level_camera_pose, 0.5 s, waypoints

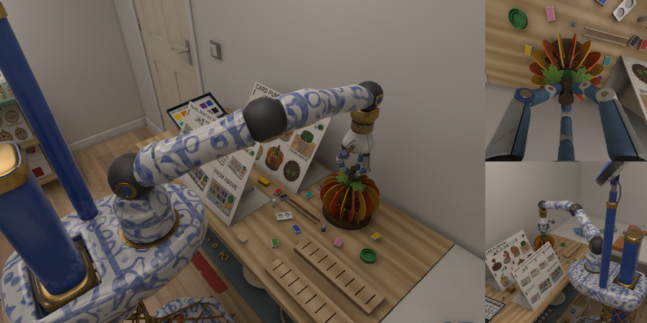R 301 638 769, 0 100 0, -33 0 95, 17, tips 0 -16 146, 15 8 146, -14 8 146. Base. Camera 821, -4 60 80, 100 6 0
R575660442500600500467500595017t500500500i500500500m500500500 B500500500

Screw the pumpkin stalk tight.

R575659442500600500503500600001t500511495i487493493m513490492
